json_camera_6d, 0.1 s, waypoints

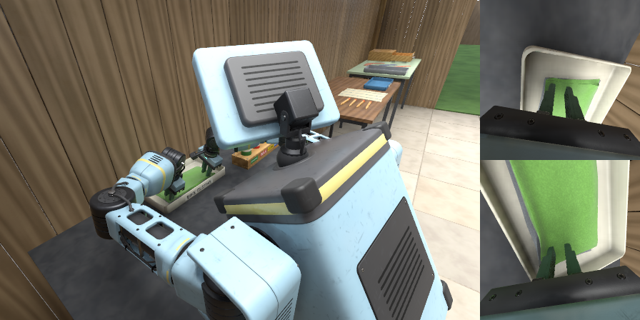R -157 55 1128, -25 70 66, -73 -59 35, 19. L -287 143 989, -25 70 67, -73 -59 34, 19. Base. Camera 646, -3 -86 -51
{"right": {"position": [-0.157, 0.055, 1.128], "rotation": [-0.638, 0.394, -0.661, -0.727, -0.590, 0.351], "gripper": 0.019}, "left": {"position": [-0.287, 0.143, 0.989], "rotation": [-0.631, 0.408, -0.660, -0.735, -0.588, 0.338], "gripper": 0.019}, "base": [0.000, 0.000, 0.000]}

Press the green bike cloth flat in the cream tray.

{"right": {"position": [-0.157, 0.060, 1.130], "rotation": [-0.639, 0.391, -0.663, -0.724, -0.597, 0.345], "gripper": 0.019}, "left": {"position": [-0.287, 0.146, 0.992], "rotation": [-0.631, 0.403, -0.663, -0.731, -0.594, 0.335], "gripper": 0.019}, "base": [0.000, 0.000, 0.000]}
